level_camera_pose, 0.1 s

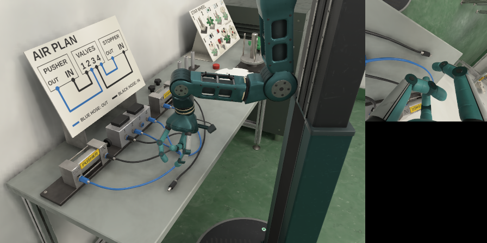R -45 634 735, -26 85 -45, -42 -52 -74, 35, tips 0 29 106, 21 12 152, -21 12 152. Base. Camera 1534, -2 56 83, 100 3 0
R489659434474585455458448426035t500500500i500500500m500500500 B500500500

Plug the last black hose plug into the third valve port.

R489663429475585453460447425035
